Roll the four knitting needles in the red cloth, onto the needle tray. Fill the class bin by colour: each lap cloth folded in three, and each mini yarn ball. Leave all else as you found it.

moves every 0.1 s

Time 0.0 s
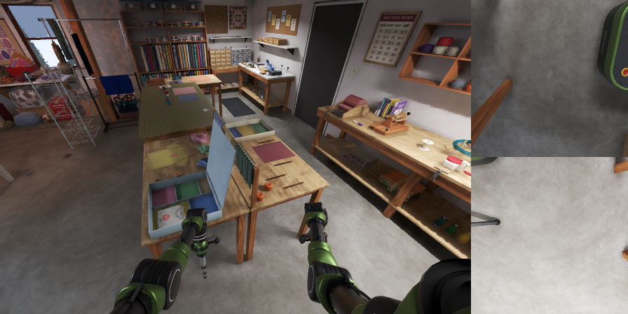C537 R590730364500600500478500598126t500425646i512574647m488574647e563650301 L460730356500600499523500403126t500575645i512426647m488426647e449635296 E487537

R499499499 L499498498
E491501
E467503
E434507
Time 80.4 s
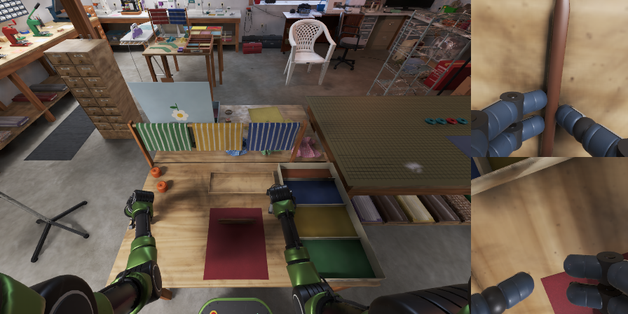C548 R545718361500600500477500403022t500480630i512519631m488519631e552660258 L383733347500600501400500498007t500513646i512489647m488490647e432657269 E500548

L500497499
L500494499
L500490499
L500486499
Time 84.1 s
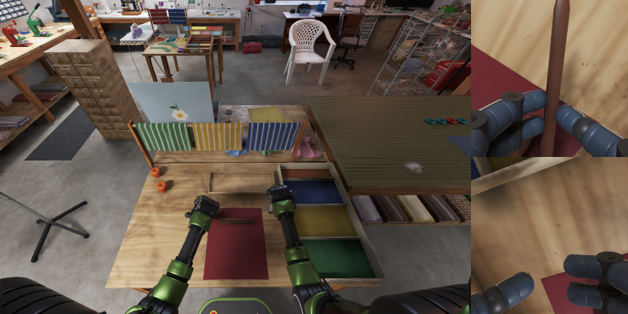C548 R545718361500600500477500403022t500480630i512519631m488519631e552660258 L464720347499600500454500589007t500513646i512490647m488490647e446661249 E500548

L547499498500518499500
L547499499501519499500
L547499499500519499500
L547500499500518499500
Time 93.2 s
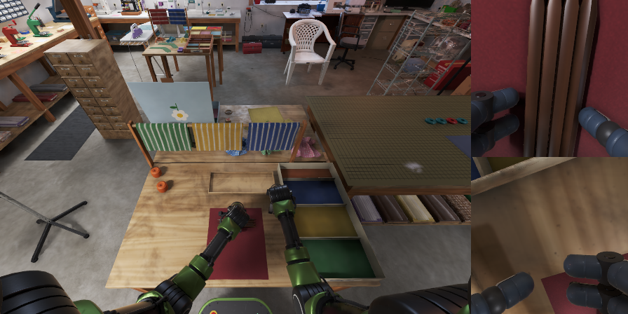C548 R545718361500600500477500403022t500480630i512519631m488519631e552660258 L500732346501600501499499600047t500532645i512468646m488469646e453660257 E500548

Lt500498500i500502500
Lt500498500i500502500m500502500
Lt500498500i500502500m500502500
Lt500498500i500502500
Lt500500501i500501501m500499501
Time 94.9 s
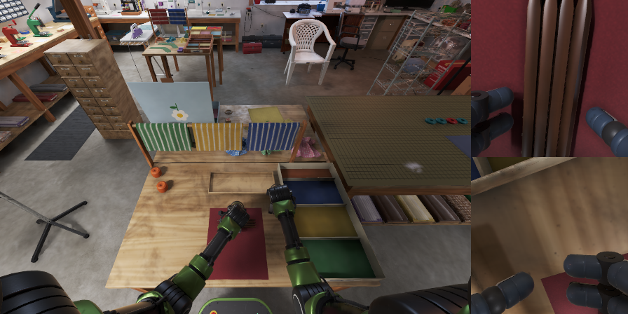C548 R545718361500600500477500403022t500480630i512519631m488519631e552660258 L500730346500600500499500600059t500538646i512463647m488463647e453660257 E500548

L497485501
L497484502
L497487501
L498492501
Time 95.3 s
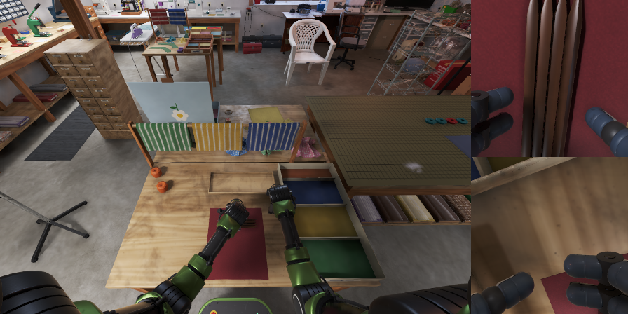C548 R545718361500600500477500403022t500480630i512519631m488519631e552660258 L499726347501600501499499600058t500538646i512463647m488463647e453660256 E500548

L499496500
hold
hold
hold
Rt500497502i500503502m500502502
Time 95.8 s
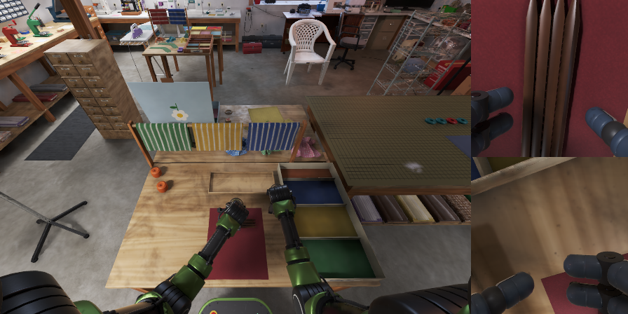C548 R545718361500600500477500403022t500480630i512519631m488519631e552660258 L499725347501600501499499600058t500538646i512463647m488463647e453660256 E500548

Rt500486511i500514510m500513510
Rt500466517i500534517m500533517
Rt500454513i500543514m500543514
Rt500460505i500537506m500538506
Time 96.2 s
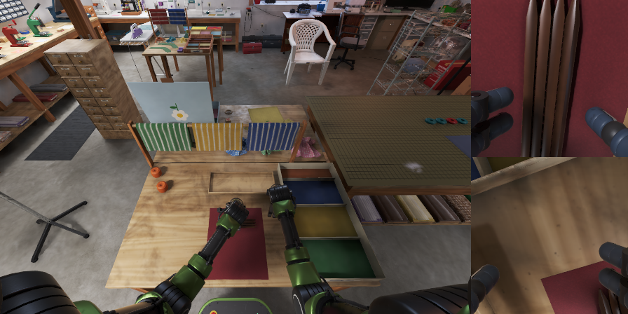C548 R545718361500600500477500403097t500442647i512555649m488555649e552660258 L499725347501600501499499600058t500538646i512463647m488463647e453660256 E500548

hold
Rt500489498i500513498m500513498
Rt500496499
hold
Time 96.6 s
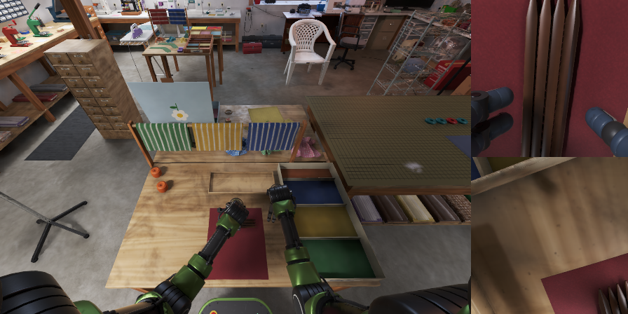C548 R545718361500600500477500403126t500425645i512573647m488573647e552660258 L499725347501600501499499600058t500538646i512463647m488463647e453660256 E500548

R497499499500499500500t500509500i500492499m500492499 L498499500t500491500i500508500m500509500
R492500499500498500500t500513500i500489500m500489500 L495499503t500488500i500512500m500512500
R485501499500496500500t500512500i500489500m500489500 L490498507499500500500t500488500i500512500m500512500
R478502499500495500500t500511500i500489500m500489500 L485498512t500489500i500512500m500512500
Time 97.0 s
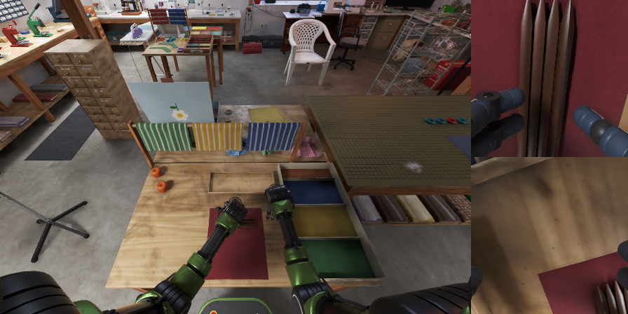C548 R542718361500600500480500402107t500438646i512562647m488562647e551660258 L497725348500600500499500600036t500527646i512474647m488474647e452660257 E500548

R474503500499494500500t500511500i500489500m500489500 L482498515t500493498i500505499m500506499
R472503500499493500500t500511500i500489500m500490500 L480498516t500496500i500502500m500503500
R471504501499492500500t500511500i500489500m500490500 L480499516t500495498i500503499m500504499
R471505500499492500500t500511500i500489500m500489500 L480499516499500500500t500488496i500509498m500509497
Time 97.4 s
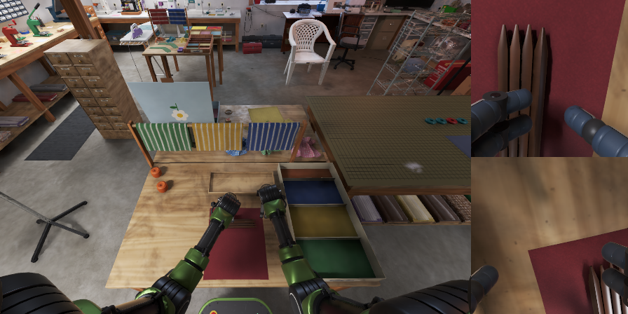C548 R533720362500600499488499401081t500451646i512548647m488549647e550660260 L491725354501600499499501600023t500520645i512479646m488480646e452659259 E500548

R471506500499492500500t500511500i500489500m500489500 L480500515t500499500i500501500m500502500
R472508500499493500500t500511500i500489500m500489500 L481501515t500494499i500505499m500505499
R473510500500494500500t500512500i500488500m500489500 L481503514499500500500t500506503i500498502m500496502
R475513500499495500500t500512500i500488500m500488500 L483506513i500499501m500497501
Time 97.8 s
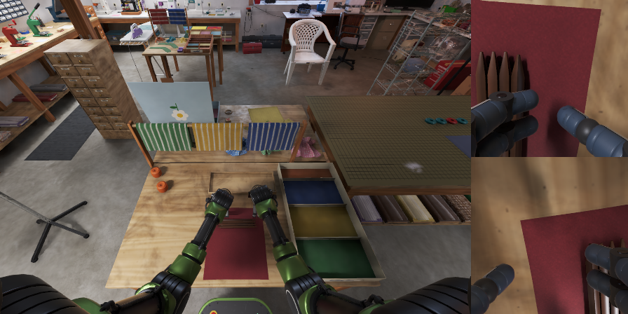C548 R524723362501600498496498400054t500464646i512535647m488536647e548659262 L484725359501600498499502600017t500516645i512482646m488483646e452659262 E500548

R478514499499496500500t500512500i500488500m500488500 L485506511499500500500i500498501
R483513500499497501500t500513500i500487500m500487500 L488506508
R488509500t500502499i500498499m500498499 L492504505t500501500
Rt500506499i500495499m500495499
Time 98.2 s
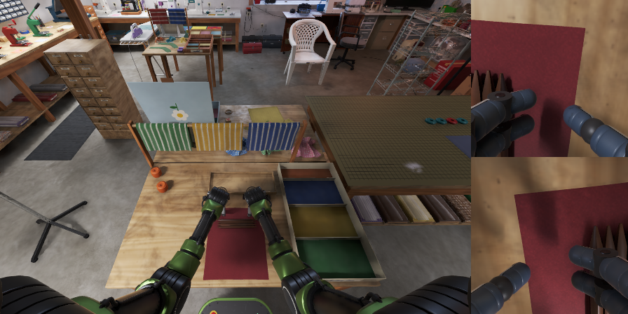C548 R518727362500600496500496400033t500475645i512525647m488526647e546658265 L481728362501600497500503600022t500520646i512481647m488481647e452658265 E500548

Rt500501500i500499500
Rt500505499i500496499m500495499
Rt500505499i500495499m500495499
Rt500501500i500499500m500501500
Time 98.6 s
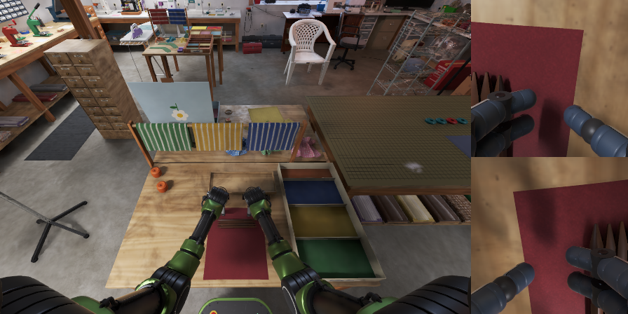C548 R518727362500600497500497400024t500480645i512521646m488521646e546658265 L480728362501600497499503600023t500520646i512481647m488481647e452658265 E500548

Rt500502500i500498500m500499500
Rt500499501i500499501m500499501
Rt500501500i500499500m500499500 L500500499
R500501499t500499501m500498501 L500501499
R499503499 L500503499
R499506499 L500506499
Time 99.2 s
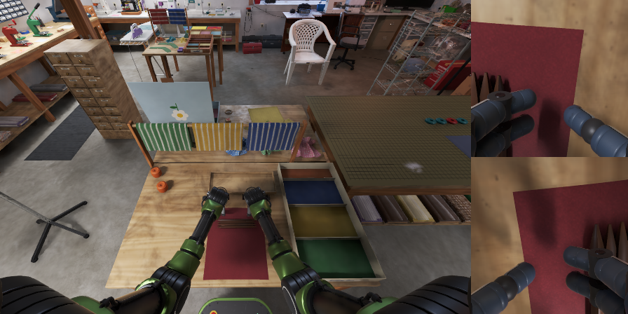C548 R518728362500600497500497400024t500479646i512520646m488520647e546658265 L480728362501600497499503600023t500520646i512481647m488481647e452658265 E500548

R500508498 L500508499
R500509498 L500510499
R500510498 L500510499
R500508499 L500508499
